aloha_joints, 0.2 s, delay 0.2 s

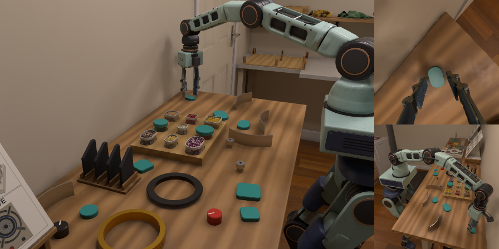R joints 22 69 -10 41 10 71 4, 649 -298 36, -1 0 -100, -54 -84 0, 50. Torso joints 406. Base. Camera 149 1008 496, 33 -85 -41, -93 -37 0
[0.386, 1.200, -0.181, 0.718, 0.179, 1.241, 0.062, 0.36, 0.406, 0.000, 0.000, 0.000]

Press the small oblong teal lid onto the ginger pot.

[0.384, 1.213, -0.180, 0.725, 0.180, 1.221, 0.063, 0.36, 0.406, 0.000, 0.000, 0.000]
